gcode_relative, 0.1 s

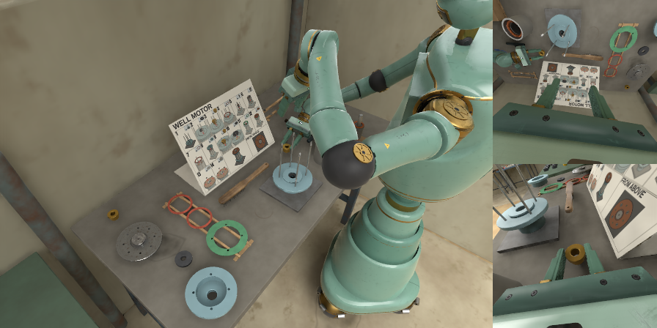R 491 -46 35, 21 87 -44, 97 -24 0, 36. L 408 239 433, 31 -15 -94, 42 91 -1, 55. Base. Camera 182 960 952, 32 -63 -70, -90 -44 -1

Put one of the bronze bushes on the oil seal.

T1 G91 G1 X0.1 Y0.6 Z15.1 A-0.1 B0.1 C0.4 S26.8
